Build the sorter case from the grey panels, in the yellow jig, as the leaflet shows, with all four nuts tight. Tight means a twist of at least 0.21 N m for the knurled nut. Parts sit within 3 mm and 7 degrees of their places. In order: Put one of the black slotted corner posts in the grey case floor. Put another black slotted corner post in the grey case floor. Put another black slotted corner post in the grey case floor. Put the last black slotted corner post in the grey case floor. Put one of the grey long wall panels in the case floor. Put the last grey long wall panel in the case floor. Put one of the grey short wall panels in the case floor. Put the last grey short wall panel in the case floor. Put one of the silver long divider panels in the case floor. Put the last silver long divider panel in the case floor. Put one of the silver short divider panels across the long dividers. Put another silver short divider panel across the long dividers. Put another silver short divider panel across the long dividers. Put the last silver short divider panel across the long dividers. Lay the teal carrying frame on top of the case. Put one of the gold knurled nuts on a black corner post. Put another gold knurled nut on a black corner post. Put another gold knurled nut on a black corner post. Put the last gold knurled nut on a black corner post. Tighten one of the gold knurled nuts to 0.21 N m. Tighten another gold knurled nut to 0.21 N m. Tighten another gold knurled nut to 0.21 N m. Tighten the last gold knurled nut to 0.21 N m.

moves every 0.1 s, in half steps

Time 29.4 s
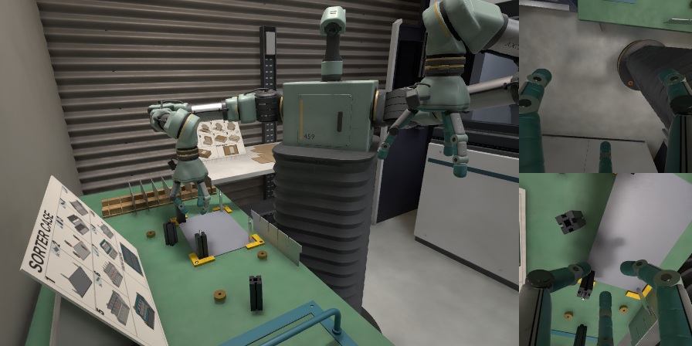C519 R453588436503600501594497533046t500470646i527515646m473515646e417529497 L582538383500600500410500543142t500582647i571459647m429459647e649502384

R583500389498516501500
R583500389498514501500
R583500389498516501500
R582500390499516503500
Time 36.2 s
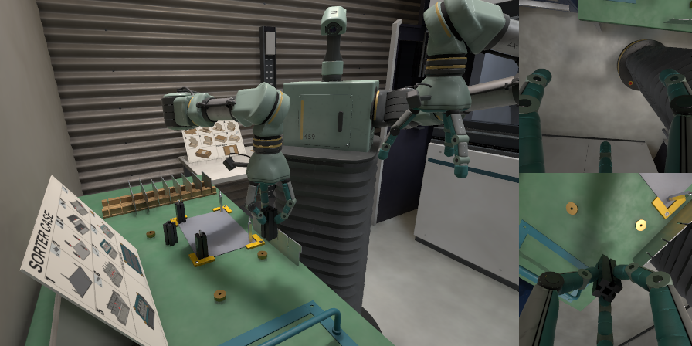C519 R504573391500600500577500564023t500483644i518510645m482510645e451518437 L583539383500600500410500543142t500582647i571459647m429459647e649502384

Ri482495491m518496492 B478492481
B464487468
B454484459
Rt500505498 B449482455
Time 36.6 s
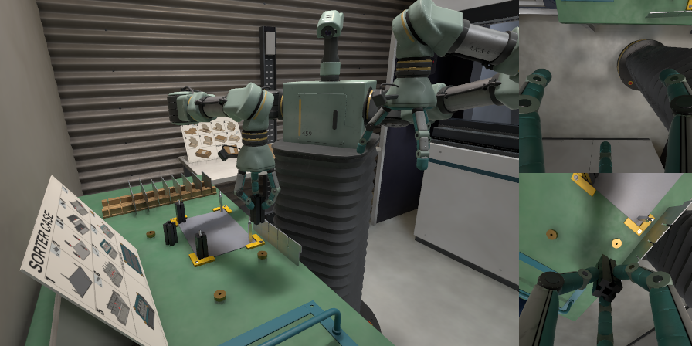C519 R496573415500600499583500556023t500483644i518510645m482510645e447518461 L574538399500600500415500552142t500582647i571459647m429459647e641501391

B450482457
B457485463
Ri481496491 B470490473
B486495486
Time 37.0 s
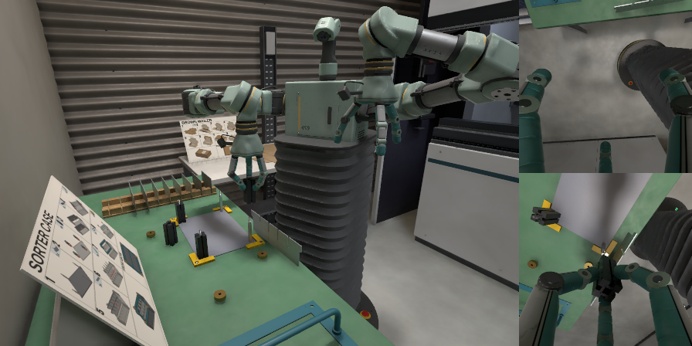C519 R491572440500600499588501548023t500483644i518510645m482510645e448518492 L566538417500600499420501560142t500582647i571459647m429459647e632502402

hold
hold
hold
hold
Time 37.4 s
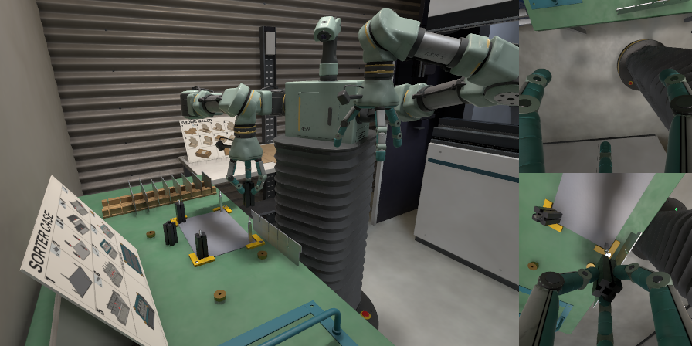C519 R490574436500600500588500547023t500483644i518510645m482510645e448518494 L566539413500600501420500560142t500582647i571459647m429459647e631502402

Rt500504498
hold
hold
hold
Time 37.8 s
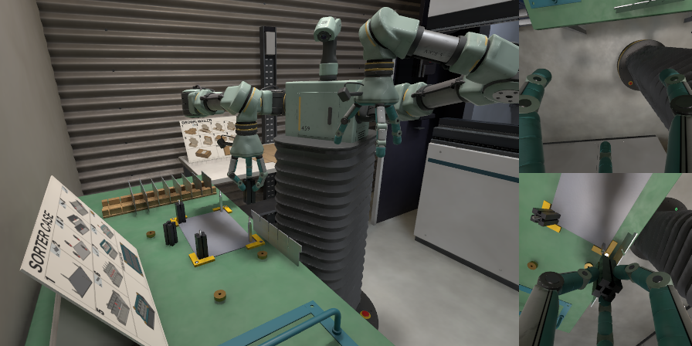C519 R491573438500600499588501547023t500483644i518510645m482510645e447518494 L566538415500600500420500560142t500582647i571459647m429459647e631502402

R499518494
R500534493 L499498503
R501542495501498502500m519497492
R502536499
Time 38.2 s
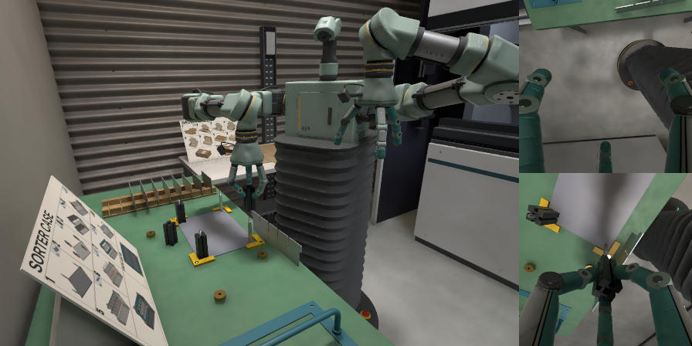C519 R491578437499600500588500548023t500483644i518510645m482510645e448521493 L566539415500600500420500560142t500582647i571459647m429459647e631502402

R501522502i481496491
R501510502500500500500 L500496504
Rt500503498
hold
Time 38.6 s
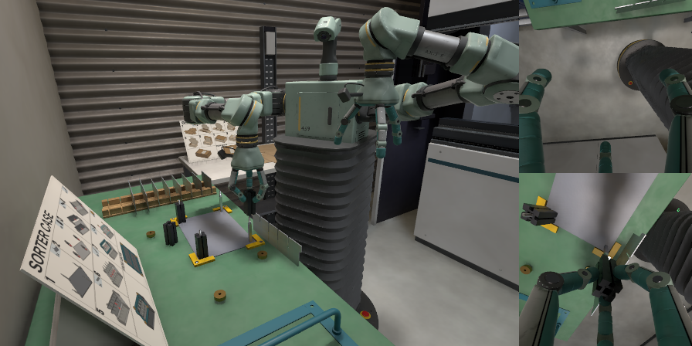C519 R491580436499600500588501548024t500482644i518510645m482510645e449523493 L566538415500600500420500560142t500582647i571459647m429459647e631502402

Ri481497491
Rt500503499
R498498504501500497500
R494502506500502493500
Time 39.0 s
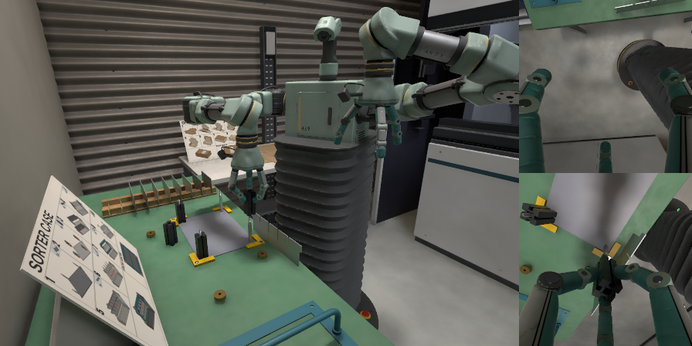C519 R491581436500600501588500548024t500482644i518510645m482510645e449523493 L566538415500600500420500560142t500582647i571459647m429459647e631502402

R491506508501502490500
R492508507502502492500
R494510506
R498510504
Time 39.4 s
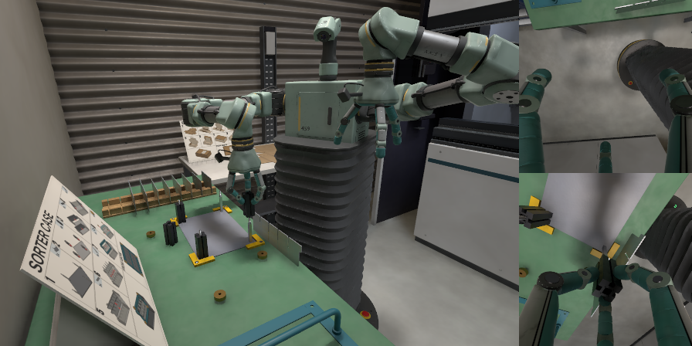C519 R490582437504600502588496547024t500482644i518510645m482510645e447525494 L566538415500600500420500560142t500582647i571459647m429459647e631502402

R499512503
R499512503m519497491
R500512504t500502499
R500510504
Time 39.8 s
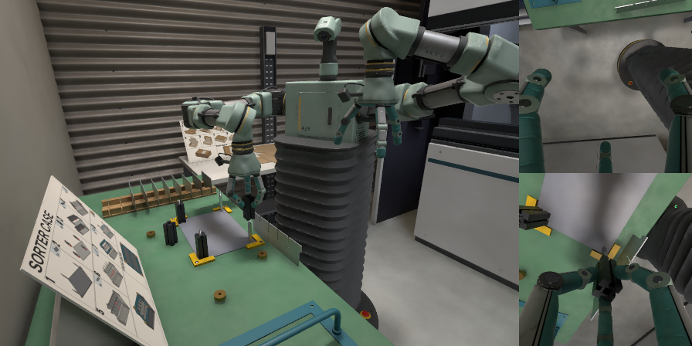C519 R490585437504600502588496547024t500482644i518510645m482510645e447527494 L566538415500600500420500560142t500582647i571459647m429459647e631502402

hold
hold
hold
hold
R501508502498498501500
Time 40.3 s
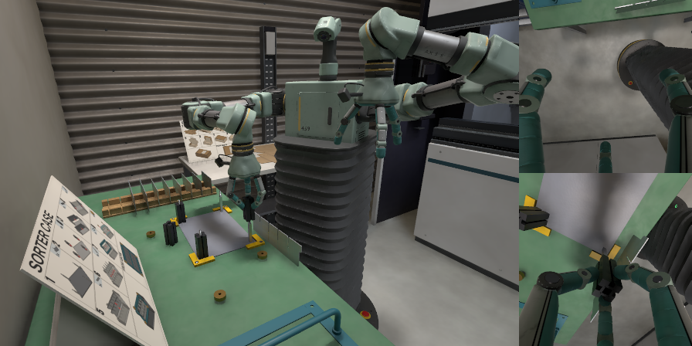C519 R490586437504600502588496547024t500482644i518510645m482510645e447527494 L566538415500600500420500560142t500582647i571459647m429459647e631502402

R502518503498496501500m519498491
R502532503
R500540504499496503500
R500546504
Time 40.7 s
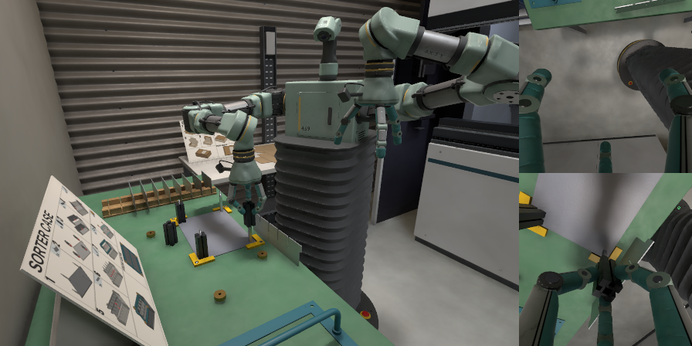C519 R490591437503600501587497549024t500482644i518510645m482510645e447530494 L566538415500600500420500560142t500582647i571459647m429459647e631502402

R499546503m519498492
R500548504i480497491
R500546504
R499542505
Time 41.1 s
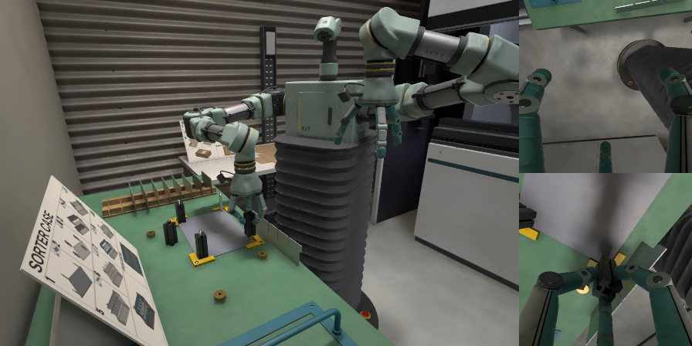C519 R490599437503600501587497549024t500482644i518510645m482510645e448535494 L566538415500600500420500560142t500582647i571459647m429459647e631502402

R499536505
R498528504i480496490
R499520503
hold
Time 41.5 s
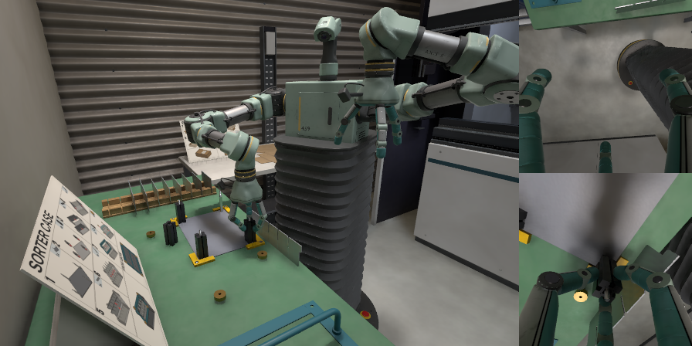C519 R490604437502600501587497549024t500482644i517510645m481510645e448539495 L566538415500600500420500560142t500582647i571459647m429459647e631502402

R500502504t500501500i481496491
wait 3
Ri490498496m510498496
Rt500500499i499500500m501500500
Rt500498500i501501500m499501500
R499498503t500497500i502502500m498502500
